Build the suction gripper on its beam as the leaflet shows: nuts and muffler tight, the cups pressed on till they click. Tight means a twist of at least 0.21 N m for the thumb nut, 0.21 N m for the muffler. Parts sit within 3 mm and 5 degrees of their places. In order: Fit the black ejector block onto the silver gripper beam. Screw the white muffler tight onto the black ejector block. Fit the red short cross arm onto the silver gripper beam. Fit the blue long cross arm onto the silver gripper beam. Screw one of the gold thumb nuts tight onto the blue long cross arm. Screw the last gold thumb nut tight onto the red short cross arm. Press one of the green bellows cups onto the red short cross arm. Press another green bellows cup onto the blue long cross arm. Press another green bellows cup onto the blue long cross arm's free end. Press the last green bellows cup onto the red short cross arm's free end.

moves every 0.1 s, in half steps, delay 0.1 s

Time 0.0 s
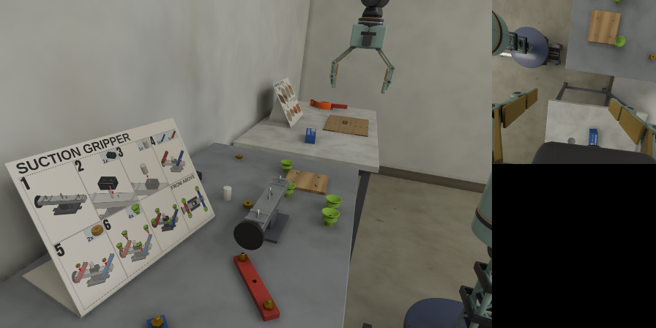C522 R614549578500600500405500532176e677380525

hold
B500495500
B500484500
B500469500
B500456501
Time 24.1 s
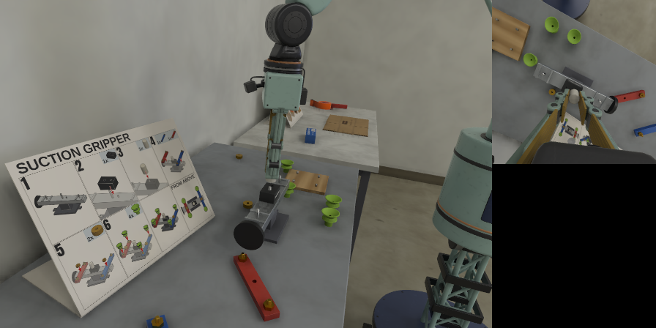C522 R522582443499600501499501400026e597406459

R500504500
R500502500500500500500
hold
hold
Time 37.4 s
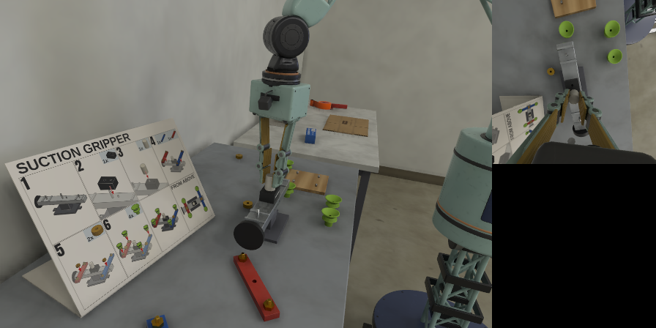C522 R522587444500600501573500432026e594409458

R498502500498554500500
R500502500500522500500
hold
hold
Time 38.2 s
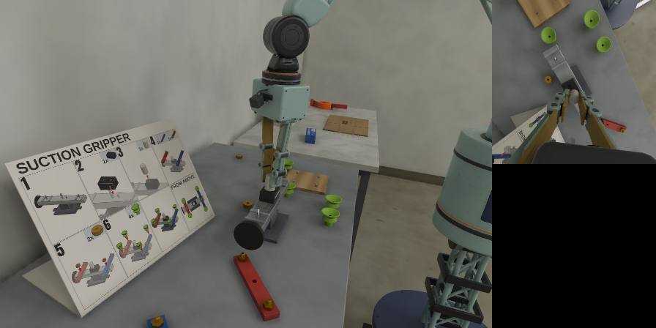C522 R522587444500600500562500421026e594410458

R500500500500416500500
R500498498500418500500
R500500500500418500500
R500500500500416500500
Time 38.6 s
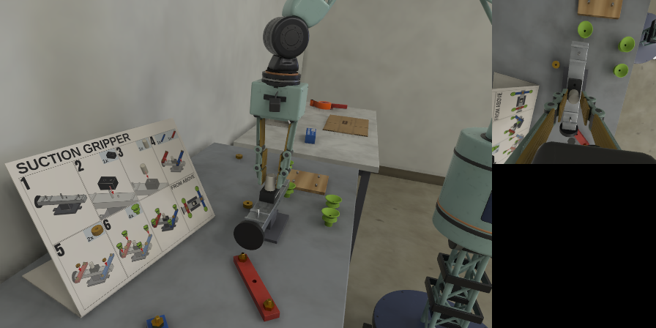C522 R522587444500600500596500473036e593410458

R500500500500416500500
R500500500500418500500
R500500500500418500500
R500500500500416500500
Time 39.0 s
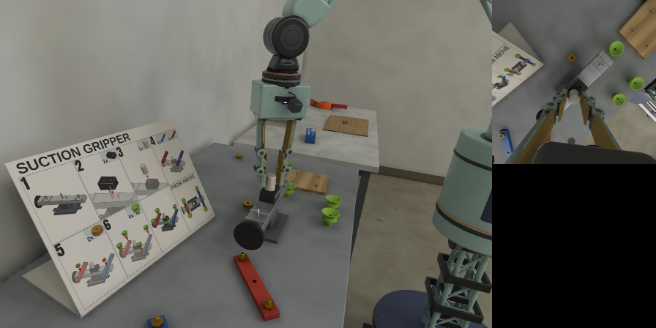C522 R522587444500600500594500535036e593410458

R500500500500416500500
R500500500500418500500
R500500500500418500500
R500500500500418500500
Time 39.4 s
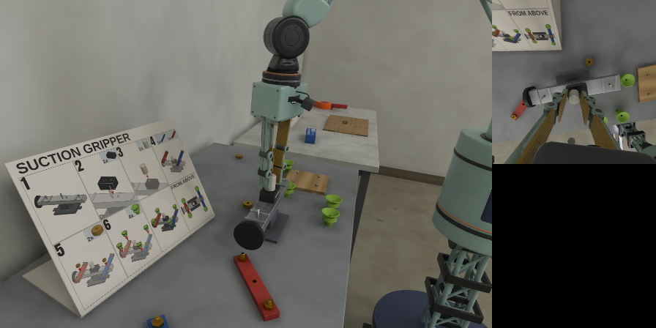C522 R522587443500600500555500583036e594410458

R500500500500416500500
R500500500500416500500
R500500500500418500500
R500500500500418500500
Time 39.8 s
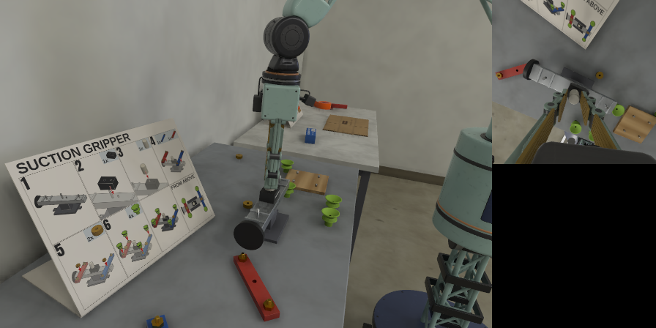C522 R522587443500600500496500600036e594409459

R500500500500418500500
R500500500500418500500
R500500500500416500500
R500500500500416500500
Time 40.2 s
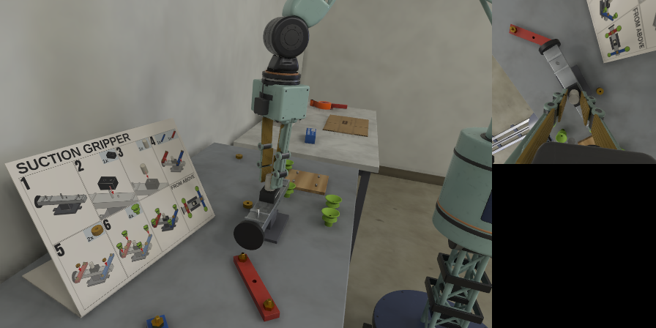C522 R522587443500600500439500579036e593410459

R500500500500416500500
R500500500500418500500
R500500500500418500500
R500500500500418500500
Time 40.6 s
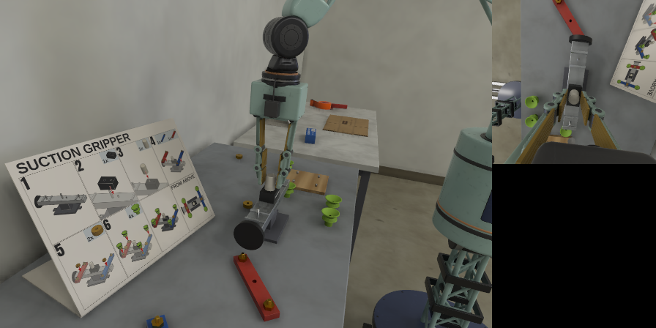C522 R522587443500600500404500528036e593410459

R500500500500416500500
R500500500500416500500
R500500500500418500500
R500500500500418500500
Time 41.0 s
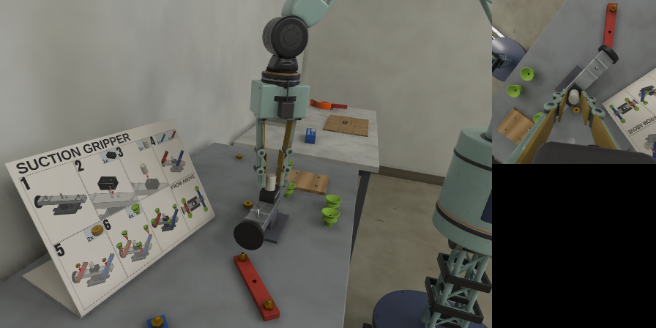C522 R522587443500600500406500466036e593410459

R500500500500418500500
R500500500500416500500
R500500500500416500500
R500500500500418500500
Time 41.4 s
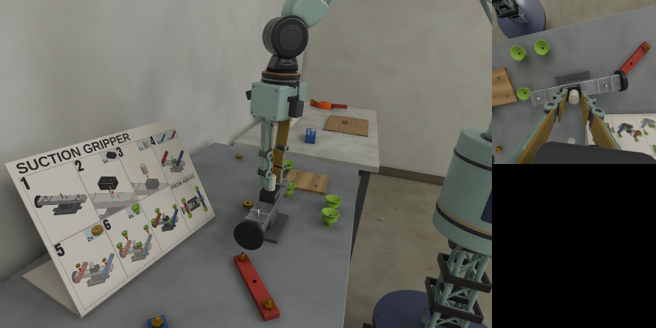C522 R522587443500600500444501417036e593410458

R500500500498418500480
R500500500498460500500
R500500502500528500500
R500500500500572500500
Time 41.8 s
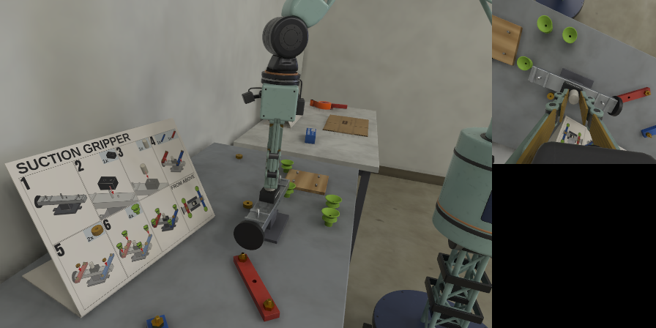C522 R522587444501600500491500400027e593410459

R500500500500584500500
R500500500500586500500
R500500500502586500500
R500500500500584500500
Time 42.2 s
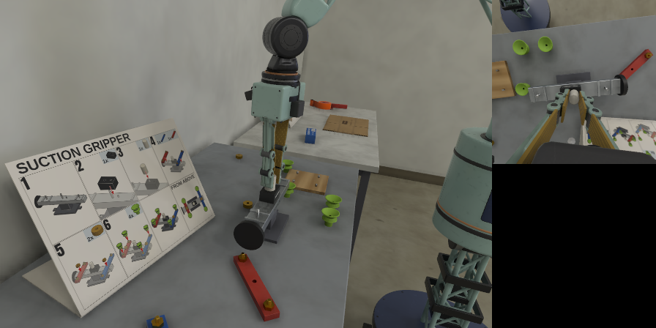C522 R522587443500600500438500421026e593410459

R500500500500582500500
R500500500500582500500
R500500500500582500500
R500500500500584500500
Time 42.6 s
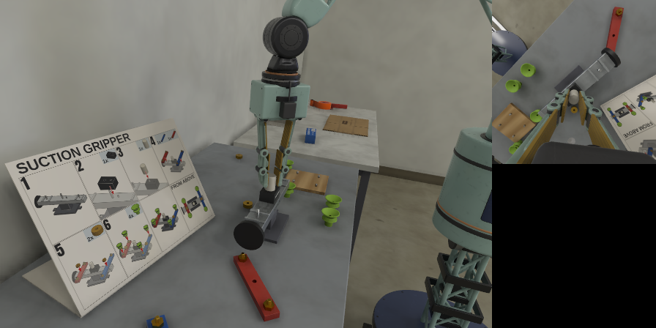C522 R522587443500600500404500472026e593410459

R500500500500584500500
R500500500500584500500
R500500502500582500500
R500500500500582500500
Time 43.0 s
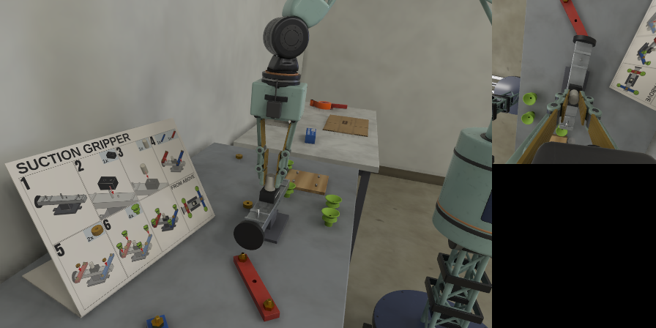C522 R522587443500600500406500534026e593410459

R500500500500584500500
R500500500500584498500
R502500500500582500500
R502500500500582500500
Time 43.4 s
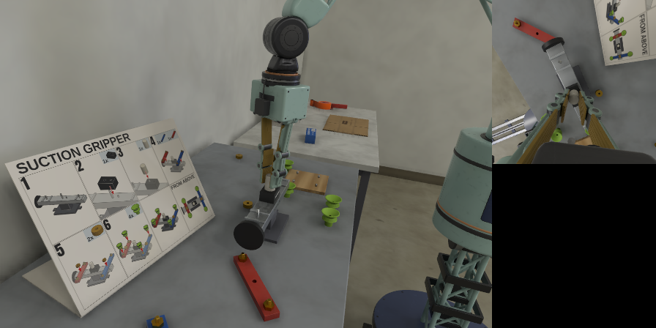C522 R522587443500600500444500583026e593410459

R502500500500584500500
R502500500500584498500
R502500500500584498500
R502500500500582498500
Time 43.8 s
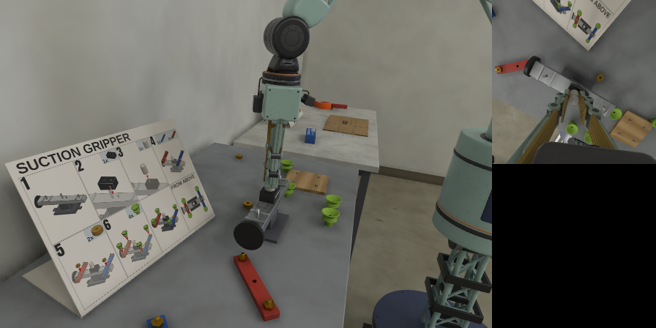C522 R522587444499600500503500600026e593410458

R502500500500582500500
R502500500500584500500
R500500500500584498500
R500500500498582498500
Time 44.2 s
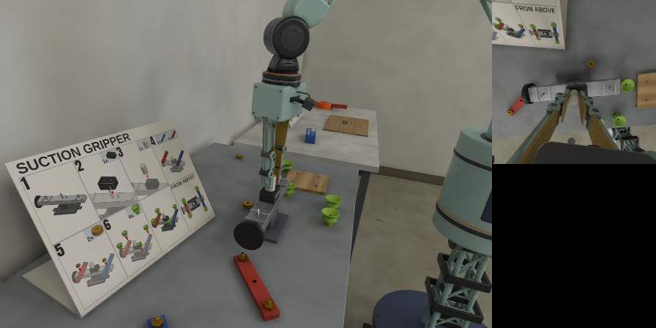C522 R522587444499600500561500579026e593410458

R500500498500582500500
R500500498500584500500
R500500498500584500500
R500500500498582500500
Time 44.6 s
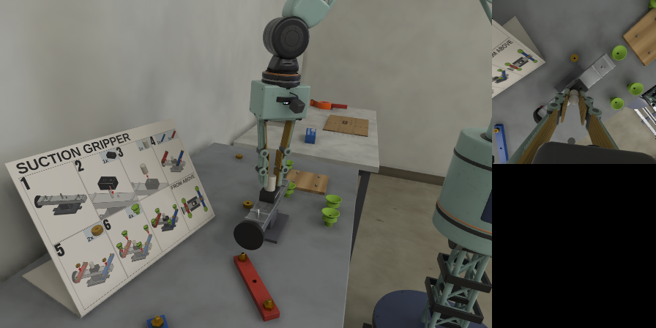C522 R522587444500600501596500528026e593410458

R500500498498582500500
R500500498500584500500
R500500498500584500500
R500500498500582500500
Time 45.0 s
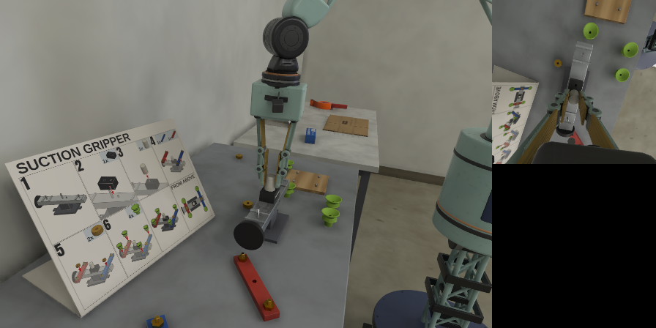C522 R522587444500600500594500467026e593410458

R500500500500582500500
R500500500500584500500
R500500500500574500500
R500500498500540500500
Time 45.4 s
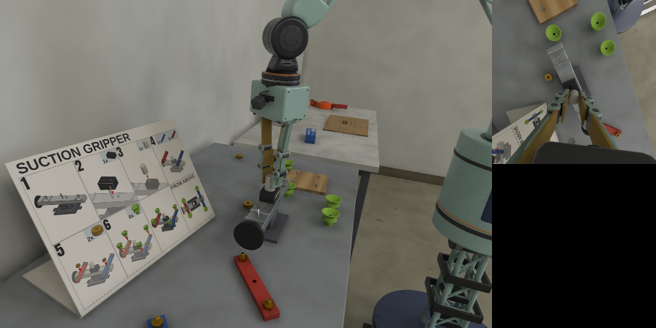C522 R522587444500600500557500418026e593410458

R500500498500512500500
hold
hold
R500500500500464500510
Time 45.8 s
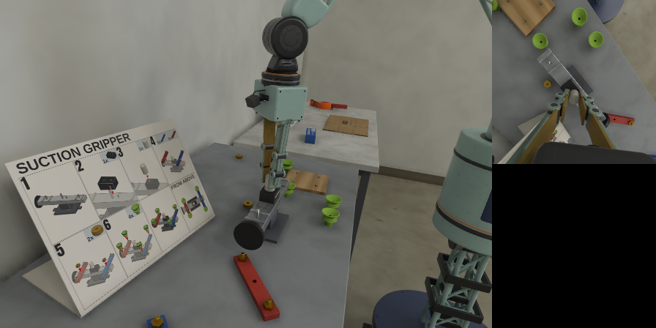C522 R522587444500600500540500408026e593410458

R500500500500430500500
R500500500500416500500
R500500500500416500500
R500500500498416500500
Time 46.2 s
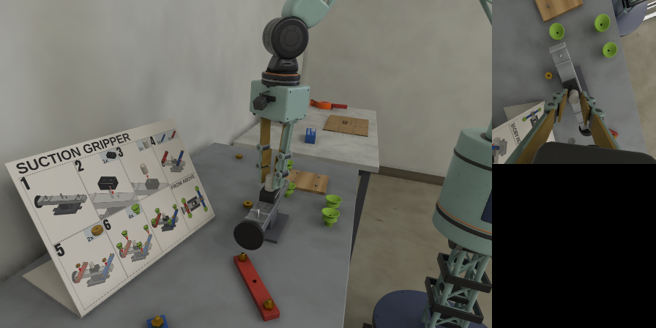C522 R522587444500600500573500432036e593410458

R500500500498416500500
R500500500500416500500
R500500500500416500500
R500500500500418500500
